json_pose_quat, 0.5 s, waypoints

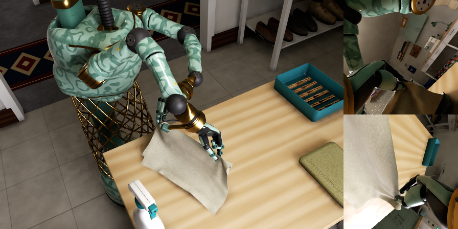R 519 -332 901, 46 -60 -65, 50 79 -37, 0, tips 14 38 103, 14 51 105, 6 38 53. L 316 -243 901, -13 -78 -61, 33 54 -77, 0, tips 8 -35 105, 15 -42 105, 5 -38 53. Camera 591 -831 1626, -25 63 -73, 95 31 -6
{"right": {"position": [0.519, -0.332, 0.901], "rotation": [0.316, 0.183, 0.890, -0.272], "gripper": 0.000, "thumb": [0.014, 0.038, 0.103], "index": [0.014, 0.051, 0.105], "middle": [0.006, 0.038, 0.053]}, "left": {"position": [0.316, -0.243, 0.901], "rotation": [0.015, 0.181, 0.878, -0.442], "gripper": 0.000, "thumb": [0.008, -0.035, 0.105], "index": [0.015, -0.042, 0.105], "middle": [0.005, -0.038, 0.053]}}

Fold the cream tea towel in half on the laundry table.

{"right": {"position": [0.545, -0.270, 0.839], "rotation": [0.316, 0.182, 0.890, -0.273], "thumb": [0.014, 0.041, 0.102], "index": [0.014, 0.047, 0.103]}, "left": {"position": [0.342, -0.183, 0.838], "rotation": [-0.050, 0.187, 0.902, -0.386], "thumb": [0.015, -0.055, 0.098], "index": [0.018, -0.024, 0.097], "middle": [0.005, -0.037, 0.053]}}
